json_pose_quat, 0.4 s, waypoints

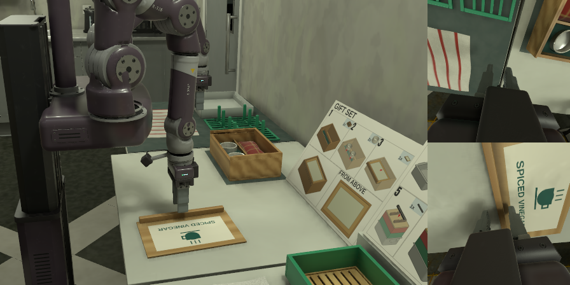R 217 -106 895, 0 0 -100, 7 -100 0, 40. L 382 444 1008, 1 0 -100, 1 -100 0, 25. Base. Camera 29 -1201 1486, 23 91 -35, 97 -24 2
{"right": {"position": [0.217, -0.106, 0.895], "rotation": [0.001, -0.999, -0.036, -0.002], "gripper": 0.040}, "left": {"position": [0.382, 0.444, 1.008], "rotation": [0.000, -1.000, -0.007, -0.004], "gripper": 0.025}, "base": [0.000, 0.000, 0.000]}

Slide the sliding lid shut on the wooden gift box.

{"right": {"position": [0.220, -0.109, 0.869], "rotation": [0.001, -0.999, -0.040, -0.002]}, "left": {"position": [0.383, 0.445, 1.007]}}
